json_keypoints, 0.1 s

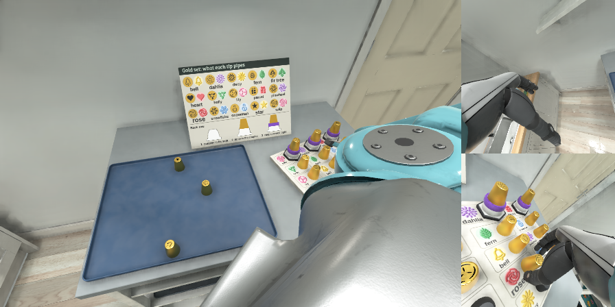R 68 -653 873, -1 0 -100, -11 -99 0, 50, tips 15 14 124, 22 79 125, 4 79 125. L 521 225 1426, 0 0 -100, -100 0 0, 96, tips 15 12 123, 21 -106 124, 4 -106 125. Base. Head -52 46. Camera 105 -64 1402, 43 -55 -72, -79 -62 0
{"right": {"points": [68.5, -652.5, 992.7, 71.5, -617.8, 872.7, 64.1, -687.2, 872.8], "thumb": [14.8, 14.1, 124.1], "index": [21.5, 79.0, 125.4], "middle": [3.9, 78.8, 124.9]}, "left": {"points": [520.9, 225.4, 1546.4, 462.5, 225.5, 1426.6, 578.5, 225.5, 1426.2], "thumb": [15.2, 12.0, 123.1], "index": [21.2, -105.7, 124.2], "middle": [4.1, -106.2, 125.3]}, "base": [0.0, 0.0, 0.000], "head": [-0.907, 0.803]}

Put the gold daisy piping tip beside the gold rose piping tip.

{"right": {"points": [69.3, -651.9, 1010.7, 72.2, -617.1, 890.7, 64.9, -686.7, 890.7], "thumb": [14.9, 13.6, 124.1], "index": [21.5, 79.2, 125.4], "middle": [3.9, 78.6, 124.8]}, "left": {"points": [520.9, 225.7, 1546.4, 462.5, 225.8, 1426.6, 578.5, 225.7, 1426.2]}}
